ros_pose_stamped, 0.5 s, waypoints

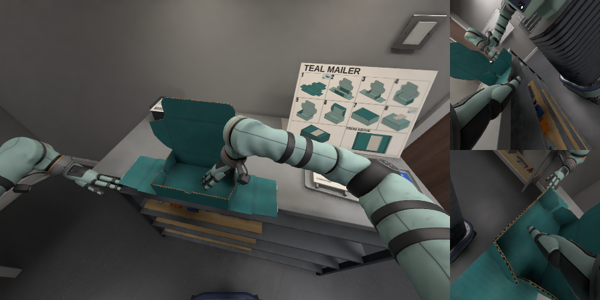R 453 -9 864, -9 -34 -94, 26 90 -35, 25, tips 47 87 62, 23 121 81, 4 129 86. L 469 414 810, 0 -10 -99, 3 99 -10, 24, tips 46 -88 62, 22 -121 81, 4 -129 86. Base. Head 0 31. Camera 208 2 1270, 70 0 -71, 0 -100 0
right_pose: {position: {x: 0.4531, y: -0.0094, z: 0.8642}, orientation: {x: -0.140, y: -0.974, z: 0.177, w: 0.021}}
right_gripper: {position: 0.0249}
right_thumb: {thumb_x: 0.0471, thumb_y: 0.0873, thumb_z: 0.0623}
right_index: {index_x: 0.0226, index_y: 0.1210, index_z: 0.0812}
right_middle: {middle_x: 0.0036, middle_y: 0.1286, middle_z: 0.0859}
left_pose: {position: {x: 0.4689, y: 0.4143, z: 0.8102}, orientation: {x: 0.017, y: 0.999, z: -0.052, w: 0.002}}
left_gripper: {position: 0.0244}
left_thumb: {thumb_x: 0.0461, thumb_y: -0.0876, thumb_z: 0.0623}
left_index: {index_x: 0.0222, index_y: -0.1206, index_z: 0.0810}
left_middle: {middle_x: 0.0037, middle_y: -0.1286, middle_z: 0.0860}
base: {forward: 0.0000, left: 0.0000, turn_left: 0.000}
head: {pan: -0.001, tilt: 0.549}

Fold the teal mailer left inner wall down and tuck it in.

right_pose: {position: {x: 0.4525, y: -0.0124, z: 0.8561}, orientation: {x: -0.138, y: -0.969, z: 0.204, w: 0.029}}
right_gripper: {position: 0.0101}
right_thumb: {thumb_x: 0.0466, thumb_y: 0.0874, thumb_z: 0.0622}
right_index: {index_x: 0.0227, index_y: 0.1204, index_z: 0.0808}
right_middle: {middle_x: 0.0047, middle_y: 0.1135, middle_z: 0.0991}
left_pose: {position: {x: 0.4704, y: 0.4093, z: 0.8523}, orientation: {x: 0.026, y: 0.999, z: -0.034, w: -0.003}}
left_gripper: {position: 0.0245}
left_thumb: {thumb_x: 0.0465, thumb_y: -0.0878, thumb_z: 0.0624}
left_index: {index_x: 0.0230, index_y: -0.1210, index_z: 0.0810}
left_middle: {middle_x: 0.0038, middle_y: -0.1295, middle_z: 0.0851}
base: {forward: -0.0002, left: 0.0000, turn_left: 0.000}
head: {pan: -0.003, tilt: 0.549}
